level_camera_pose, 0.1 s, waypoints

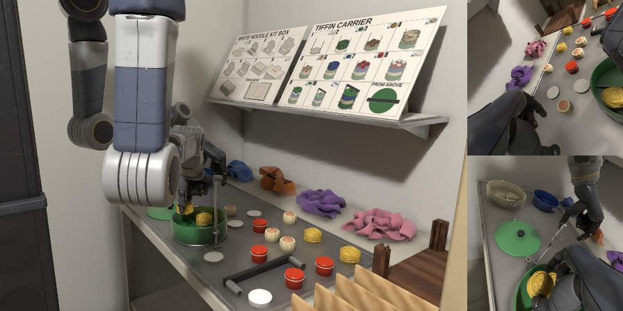R -130 351 887, -17 98 4, 20 0 98, 24, tips 15 20 124, 15 73 125, 6 45 63, -10 42 56, -22 42 51. L -64 339 1051, 0 100 0, -98 0 20, 32, tips 15 -14 124, 15 -79 125, 6 -43 75, -10 -40 66, -21 -39 59. Base. Camera 1240, 0 23 97, 100 0 0
R467588472483598504520500598024t500500500i500500500m500500500r500500500l500500500 L484585513500600500402500520032t500500500i500500500m500500500r500500500l500500500 B500500500

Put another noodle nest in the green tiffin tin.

R467588471483598503520500598010t501514497i501487497m500499500r500499501l501499501 L484585513501600501402500519032m500500499
